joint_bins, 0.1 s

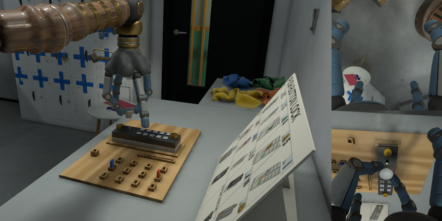R joints 22 75 -82 93 76 -98 37, 685 8 116, -1 -1 -100, 84 54 -1, 27, tips 0 -24 178, 116 0 177, 0 23 178, -117 0 177. L joints -20 97 80 118 -101 -95 -10, 489 544 283, 0 0 -100, 0 -100 0, 195, tips 0 110 179, 110 0 179, 0 -110 179, -110 0 179. Torso joints 305. Camera 840 -767 402, -5 94 -34, 100 7 3

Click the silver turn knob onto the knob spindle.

128 128 128 128 128 128 128 16 128 128 128 128 128 128 128 128 128 128 128 128 128 128 128 128 128 128 128 255 128 128 128 128 128 128 128 128 128 128 128 128 128
